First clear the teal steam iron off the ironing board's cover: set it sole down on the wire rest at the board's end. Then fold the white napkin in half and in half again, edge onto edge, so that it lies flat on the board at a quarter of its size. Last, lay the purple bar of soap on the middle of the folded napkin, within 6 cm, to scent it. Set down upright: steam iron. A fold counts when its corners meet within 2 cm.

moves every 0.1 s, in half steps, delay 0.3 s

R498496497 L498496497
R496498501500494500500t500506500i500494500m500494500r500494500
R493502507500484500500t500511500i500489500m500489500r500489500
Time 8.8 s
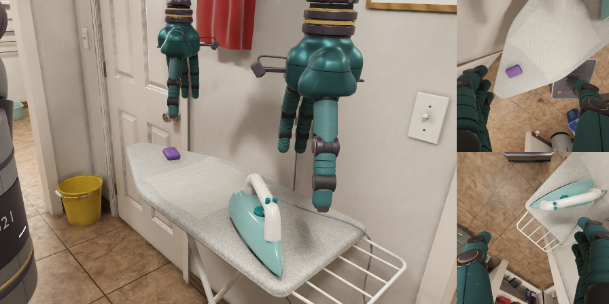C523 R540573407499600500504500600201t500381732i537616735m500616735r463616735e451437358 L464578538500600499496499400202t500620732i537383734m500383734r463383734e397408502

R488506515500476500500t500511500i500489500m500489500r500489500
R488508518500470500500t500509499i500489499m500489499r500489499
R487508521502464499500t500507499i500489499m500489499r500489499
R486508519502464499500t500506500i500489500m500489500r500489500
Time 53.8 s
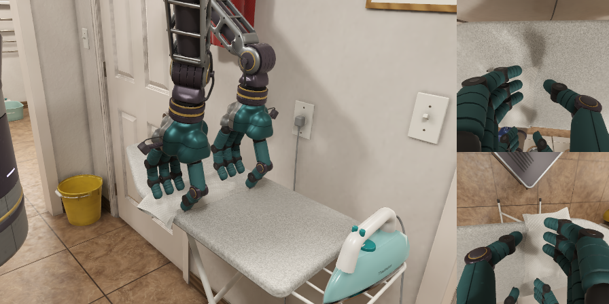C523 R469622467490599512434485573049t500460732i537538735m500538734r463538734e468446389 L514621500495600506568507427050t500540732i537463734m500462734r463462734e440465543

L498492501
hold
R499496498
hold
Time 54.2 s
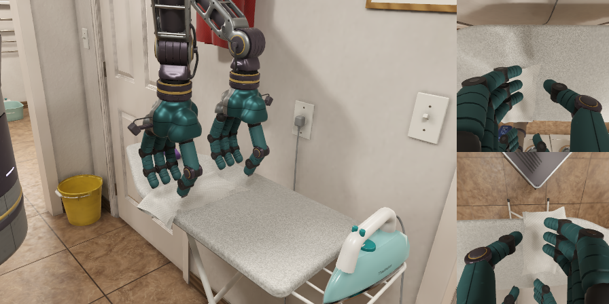C523 R467615469496600504433495574050t500460732i537538735m500538734r463538734e464440396 L512614502499600502568502426050t500540732i537463734m500462734r463462734e436461546

R494496499501500497500
L493496497
hold
R501496497 L496496498
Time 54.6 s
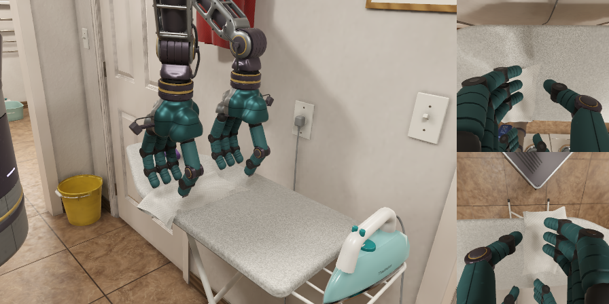C523 R467615469496600504433494574050t500460732i537538735m500538734r463538734e464440396 L512615502499600502568503427050t500540732i537463734m500462734r463462734e436461546

hold
hold
hold
L485508510503500505500
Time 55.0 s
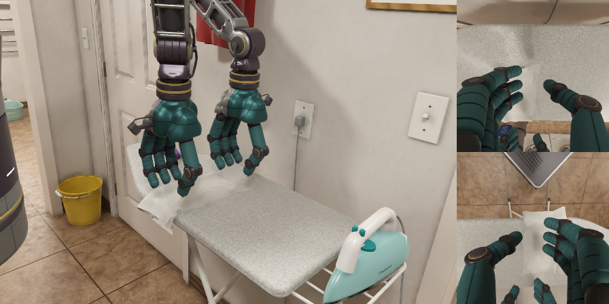C523 R467615469497600504433495574050t500460732i537538735m500538734r463538734e463439397 L512615502499600502568503426050t500540732i537463734m500462734r463462734e436461546

L472522524508500509500e508526497
L462536533511500509500e511530495
L459540540514500510500e517526489
L470532530513500508500e518524488
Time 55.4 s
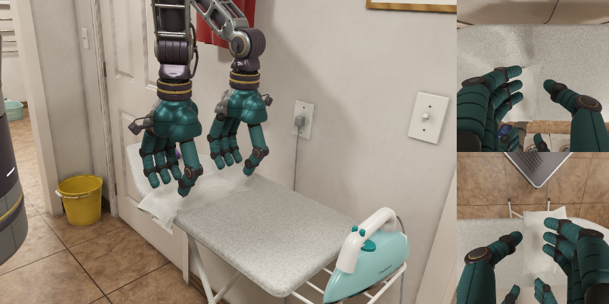C523 R467615469497600504433495574050t500460732i537538735m500538734r463538734e463439397 L511615503497600503568504426050t500540732i537463734m500462734r463462734e436461546

L480524516509500506500
L492518506
L494520502
L496518498
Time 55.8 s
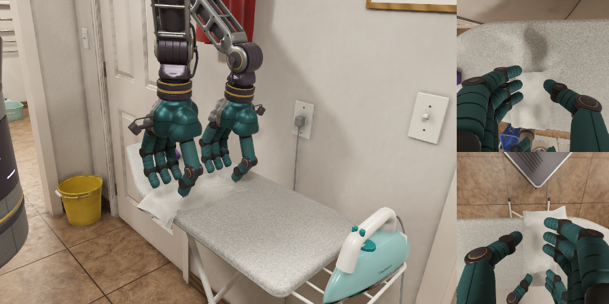C523 R467615469497600504433495574050t500460732i537538735m500538734r463538734e463440397 L503624510490599511567515427050t500541732i537463734m500462734r463462734e438466545

L498516497
L498508497
L497504499
L501504497
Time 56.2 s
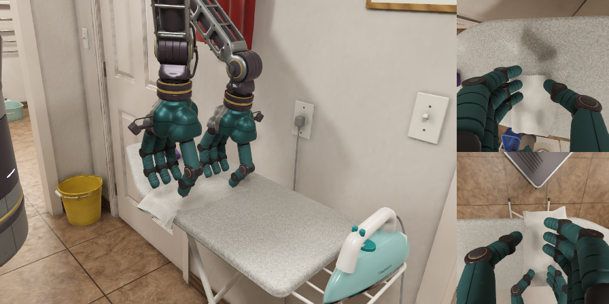C523 R467615469497600504433495574050t500460732i537538735m500538734r463538734e463439397 L502629511489599513567517427050t500541732i537463734m500462734r463462734e440469544

L507502493t500503501
L512502489t500504502
L514502488t500506502
L514500488t500507503
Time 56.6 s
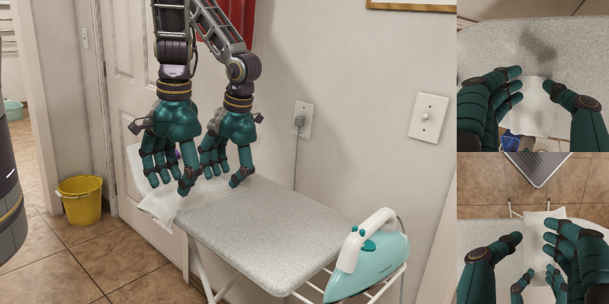C523 R467615469497600504433495574050t500460732i537538735m500538734r463538734e463440397 L503630511489599512567516427046t500537730i537463734m500462734r463462734e441470543

L514500488t500509503
L509502492t500510503
L503500493t500510503
L499484496t500511503
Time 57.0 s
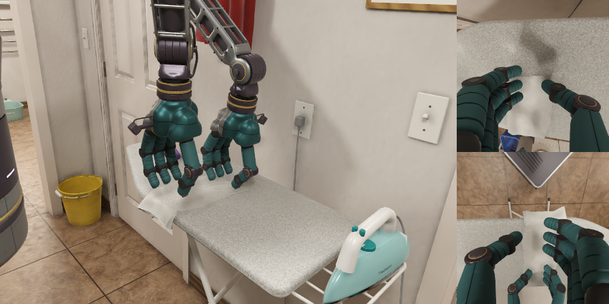C523 R467615469497600504433495574050t500460732i537538735m500538734r463538734e463440397 L506630509489599513567517427045t500536731i537463734m500462734r463462734e443471541

L498466497t500511503
L498446497t500505501e492478506
L499436498t500497499e488474508
L496442498t500494498e494474502
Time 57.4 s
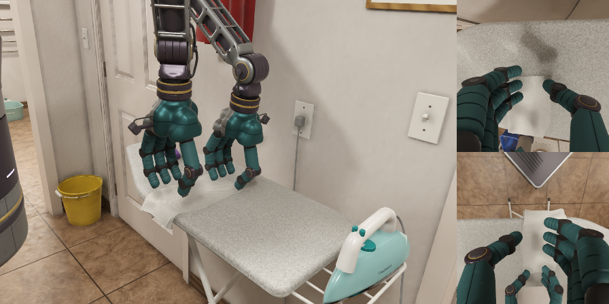C523 R467615469497600504433495574050t500460732i537538735m500538734r463538734e463440397 L507629508489599513567517427051t500542732i537463734m500462734r463462734e443471541

L497456499
L498476497
hold
hold
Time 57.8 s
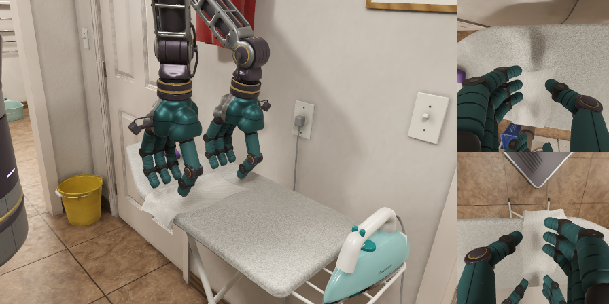C523 R467615469497600504433495574050t500460732i537538735m500538734r463538734e463440397 L507617508490599513567517427052t500543732i537463734m500462734r463462734e440462542

hold
hold
hold
hold
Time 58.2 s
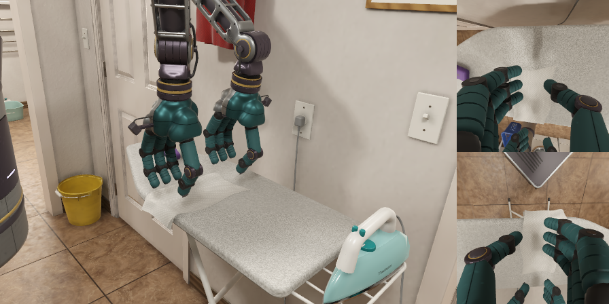C523 R467615469497600504433495574050t500460732i537538735m500538734r463538734e463440397 L507615508489599513567517427051t500541732i537463734m500462734r463462734e440461542

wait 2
R520484487
R546470476
R571458466497500499500
R581454459497500499500 L497496495500498500500t500503500i500496500m500496500r500496500
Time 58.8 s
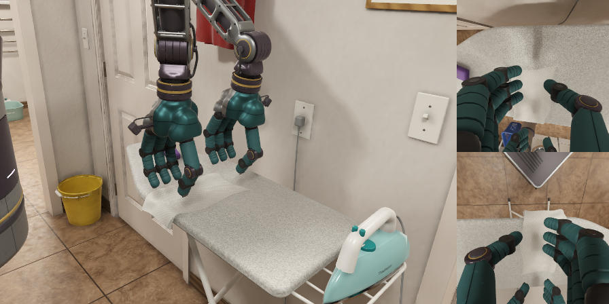C523 R467615469497600504433495574050t500460732i537538735m500538734r463538734e463440397 L507615508489599513567517427051t500541732i537463734m500462734r463462734e440461542

R586450459 L487496492499490498500t500509500i500490500m500491500r500491500
R586452459499500498500 L474494486498482497500t500514500i500485500m500486500r500486500
R587452460e515510451 L462494480498474494500t500517500i500483500m500483500r500483500
R585450461e513510455 L454494478497468492500t500518500i500482500m500482500r500482500
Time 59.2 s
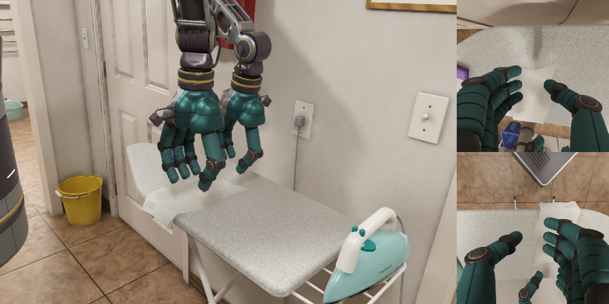C523 R485605461498600503432496573050t500460732i537538735m500538734r463538734e467437383 L506615508489599512569517430057t500544732i537459734m500459734r463459734e440461542

R586450459498502497500e510508464 L453494477496464493500t500517500i500484500m500483500r500483500
R584450460 L453494477494464495500t500512500m500489500
R586452459498500497500 L454494475496466493500
R584454460498500497500 L454494475496466493500r500498500
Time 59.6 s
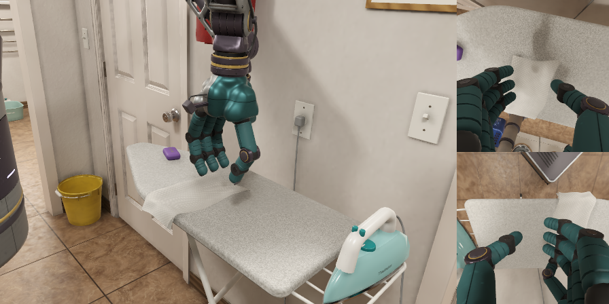C523 R502597454498600502432497573050t500460732i537538735m500538734r463538734e468437375 L499615504491599509582513444092t500561732i537440734m500440734r463440734e436458545

R570460467 L453496474494466495500e475494517
R552468474498502497500 L454496475494466495500e475498517
R527482486 L455498473496468493500e476502519
L456498474496468493500
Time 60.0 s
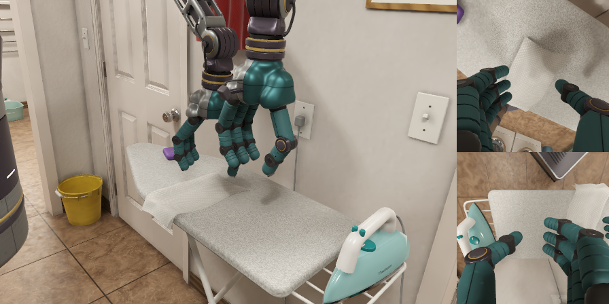C523 R522586446499600501432498573050t500460732i537538735m500538734r463538734e470438366 L488614498496600504596505471109t500570732i537433734m500433734r463432734e429453549

L458500473499468491500
R496498498 L459502475500468490500
L461502471502468489500
L464502471504468488500
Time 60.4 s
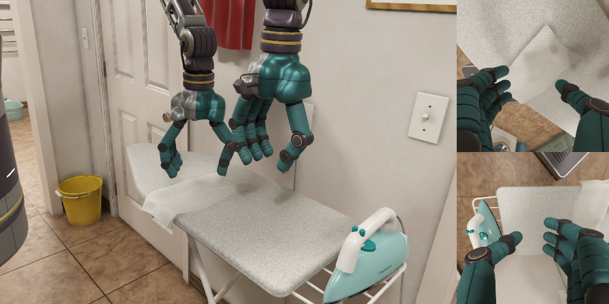C523 R526584444499600501433499574050t500460732i537538735m500538734r463538734e470438366 L481615493501600501600499494109t500570732i537433734m500433734r463432734e425452552

L464504471505468487500e495540513
L463506470505468487500e498556511
L465508470505470487500e501560512
L467508469505470487500e508570504
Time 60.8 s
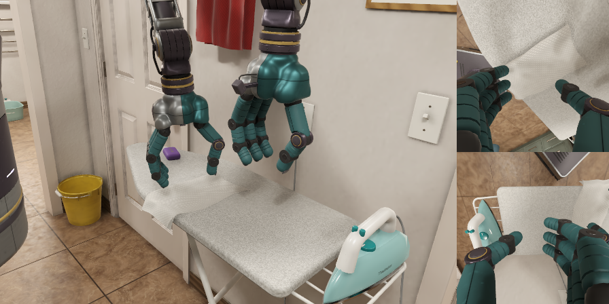C523 R526584444500600500433500574050t500460732i537538735m500538734r463538734e470438366 L473616487510599505598489518109t500570732i537433734m500433734r463432734e423453554

L467506469505468487500
L466508468505468487500
L467508469505470487500
L468508471507470488500
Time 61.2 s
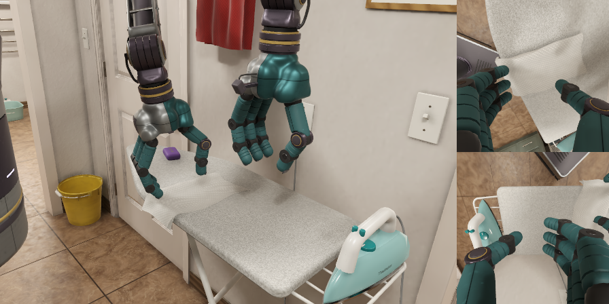C523 R526584444500600500433500574050t500460732i537538735m500538734r463538734e470438366 L466618481520597513587477544109t500570732i537433734m500432734r463432734e422470557

L473506475508474490500
L478504479506482491500
L487502487504490495500
hold
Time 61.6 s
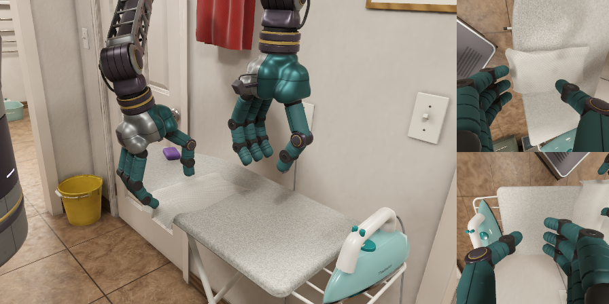C523 R526584444500600500433500574050t500460732i537538735m500538734r463538734e470438366 L461619476525595520574468560109t500570732i537433734m500432734r463432734e424483556

hold
hold
hold
hold
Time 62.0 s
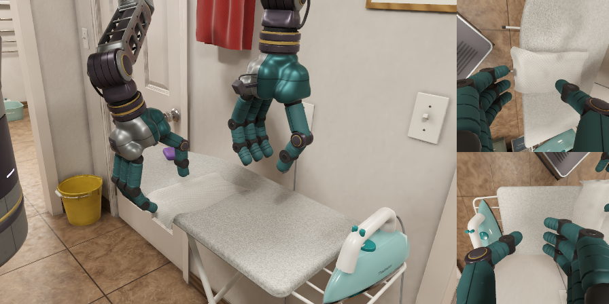C523 R526584444500600500433500574050t500460732i537538735m500538734r463538734e470438366 L459620474527593524568464564109t500570732i537433734m500432734r463432734e427491553

L499498498
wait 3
L495524496505500494500
L493550490513500487500
L489572488519500482500e531620450
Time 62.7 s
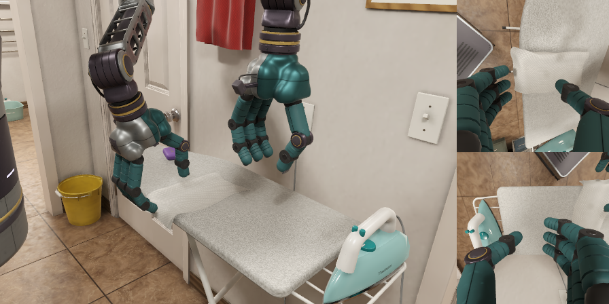C523 R526584444500600500433500574050t500460732i537538735m500538734r463538734e470438366 L459620474526594524569465563109t500570732i537433734m500432734r463432734e427491553

L491574487520500479500
L499560496516500482500
L510538508511502488500
L518516516
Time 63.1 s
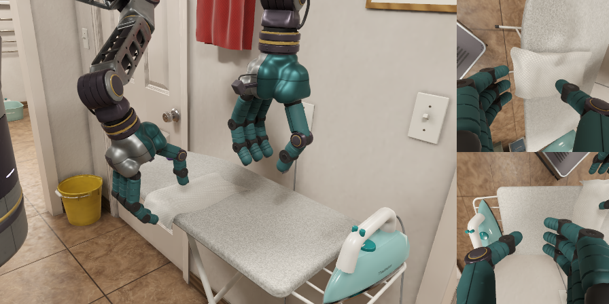C523 R526584444500600500433500574050t500460732i537538735m500538734r463538734e470438366 L459632473535588532565453560109t500570732i537433734m500432734r463432734e432513544

L523500523
L522494521
L517492515
L505484504500500500500
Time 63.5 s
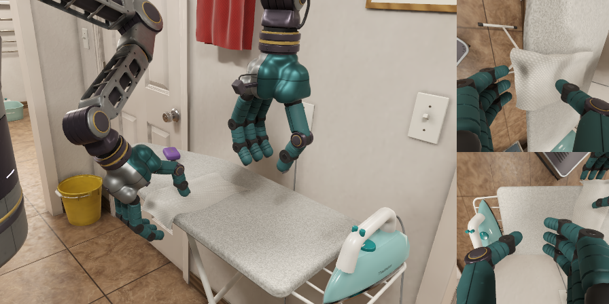C523 R526584444500600500433500574050t500460732i537538735m500538734r463538734e470438366 L462639476542582538561443556109t500570732i537433734m500432734r463432734e433517541

L496478498
L492476491
L492474491
L494472495
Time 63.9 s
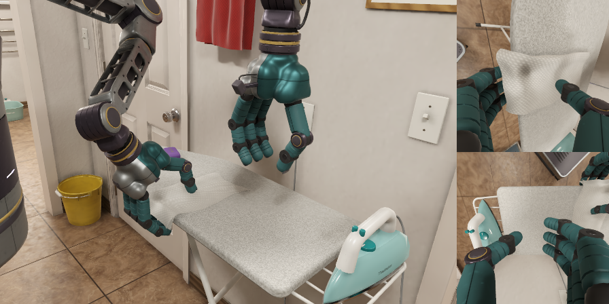C523 R526584444500600500433500574050t500460732i537538735m500538734r463538734e470438366 L465638479541583538561444556109t500570732i537433734m500432734r463432734e433513543

L495468496
L499466498
L499468498t500497500i500503500m500503500r500503500
L495482496500498500500t500495500i500505500m500505500r500505500
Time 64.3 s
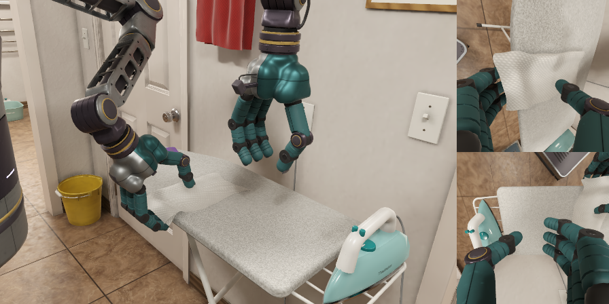C523 R526584444500600500433500574050t500460732i537538735m500538734r463538734e470438366 L464632477541583538561444556109t500570732i537433734m500432734r463432734e433511544

L493494493498498501500t500492500i500508500m500508500r500508500
L490500490498500504500t500495500i500505500m500505500r500505500
L490502490498500504500t500494500i500507500m500507500r500507500
L489502491498500504500t500490500r500510500
